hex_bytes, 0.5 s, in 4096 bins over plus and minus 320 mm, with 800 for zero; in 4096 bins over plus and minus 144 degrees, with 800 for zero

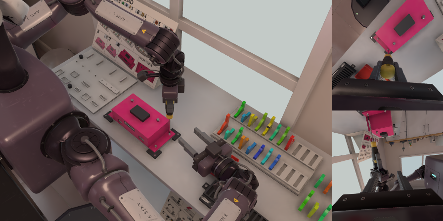R 69 801 553, -62 6 78, -78 -4 -62, 50. L 12 843 714, 0 100 1, 2 -1 100, 31. Base. Camera 1038, 0 77 63, 100 0 0

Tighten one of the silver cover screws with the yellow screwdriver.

8008008008008008008B07FE8038278077FD817FFC800800800
